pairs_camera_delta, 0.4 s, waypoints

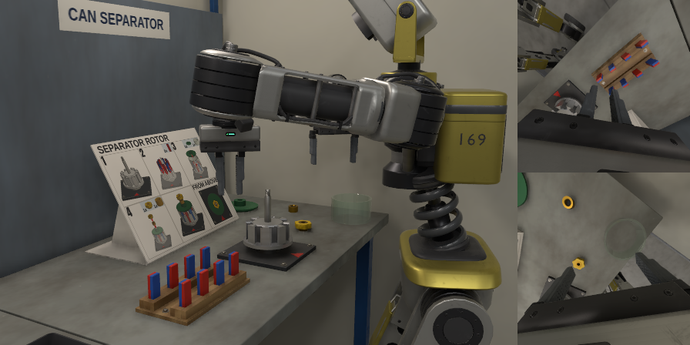R 213 -38 1499, 0 98 18, 96 -5 26, 110. L -55 30 1008, 0 98 18, -99 3 -14, 24. Base. Camera 1248, 0 -98 -19

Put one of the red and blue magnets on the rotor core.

R: position x=+3 y=+1 z=+5 rotation rx=+0.6 ry=+1.2 rz=+0.2 | L: position x=+2 y=+79 z=+46 rotation rx=+0.1 ry=+27.9 rz=+5.6 | base forward=+0 left=+0 turn_left=+0.0
